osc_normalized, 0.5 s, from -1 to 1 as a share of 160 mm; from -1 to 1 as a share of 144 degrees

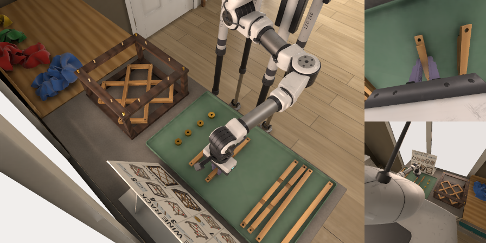R 693 319 19, 0 0 -100, 1 -100 0, 15. Base. Camera 1024 527 934, -35 -41 -84, -72 70 -4

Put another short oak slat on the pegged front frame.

[0.010, 0.000, 0.298, 0.000, 0.000, 0.000, 0.99, 0.000, 0.000, 0.000]
